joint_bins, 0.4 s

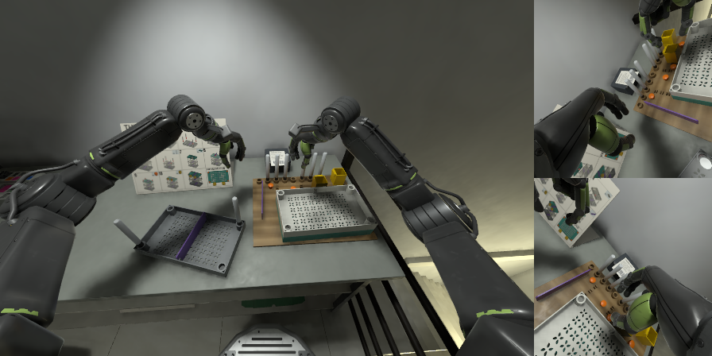R joints 68 26 -46 91 51 -88 23, 582 -110 229, -1 0 -100, 92 39 -1, 36, tips 15 22 124, 24 72 125, 6 72 125, -10 40 66, -21 39 60. L joints 80 35 -67 88 71 -72 16, 583 110 229, 0 0 -100, -83 56 0, 36, tips 15 -21 124, 24 -72 125, 7 -72 125, -10 -40 66, -21 -39 59. Torso joints 380. Base. Head 0 43. Camera 107 -2 594, 73 0 -68, 0 -100 0

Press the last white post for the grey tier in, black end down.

128 128 128 128 128 128 129 95 128 128 128 128 128 128 128 128 128 128 128 128 128 128 128 128 129 128 129 128 128 128 96 128 128 128 128 128 128 128 128 128 128 128 128 128 128 128 128 154 64 138 128 128
